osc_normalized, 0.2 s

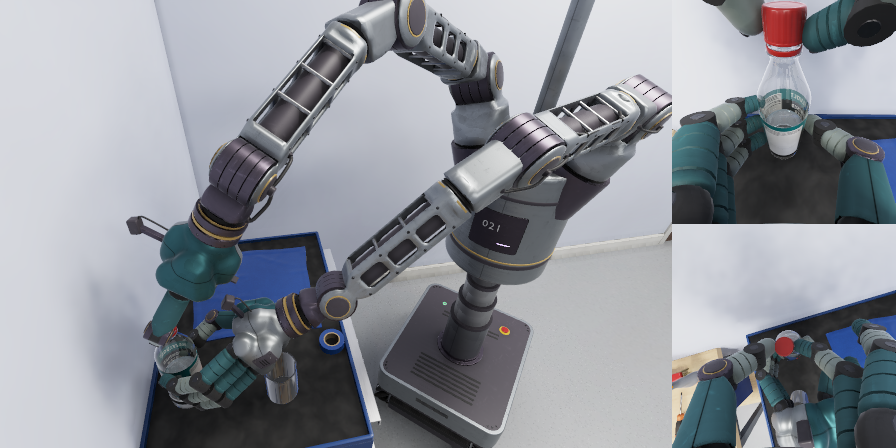R 1005 -414 247, 35 -36 -86, -86 -49 -14, 29, tips 0 -28 231, 37 124 232, 0 29 234, -37 125 232. L 1001 -412 102, 64 -64 -43, -70 -71 0, 66, tips 0 48 231, 37 -43 233, 0 -47 234, -37 -44 234. Camera 1224 85 834, -67 -42 -61, -55 84 2

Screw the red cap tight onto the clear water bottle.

[0.009, 0.008, 0.001, -0.009, -0.006, -0.206, 0.86, 0.000, 0.000, 0.000, 0.000, 0.000, 0.000, 0.000, 0.000, 0.000, 0.000, 0.000, 0.000, 0.001, 0.001, 0.000, 0.000, 0.000, 0.000, 0.49, 0.000, 0.000, 0.000, 0.000, 0.000, 0.000, 0.000, 0.000, 0.000, 0.000, 0.000, 0.000]
